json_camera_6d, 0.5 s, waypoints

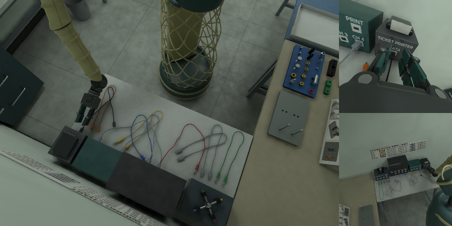R -471 42 1130, -39 92 1, -91 -39 12, 29. Base. Camera 1175, 2 -32 -95
{"arm": {"position": [-0.471, 0.042, 1.130], "rotation": [-0.112, -0.036, -0.993, -0.914, -0.389, 0.117], "gripper": 0.029}, "base": [0.000, 0.000, 0.000]}

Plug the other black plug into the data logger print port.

{"arm": {"position": [-0.330, 0.018, 1.135], "rotation": [0.068, 0.014, -0.998, -0.989, 0.136, -0.065], "gripper": 0.029}, "base": [0.000, 0.000, 0.001]}
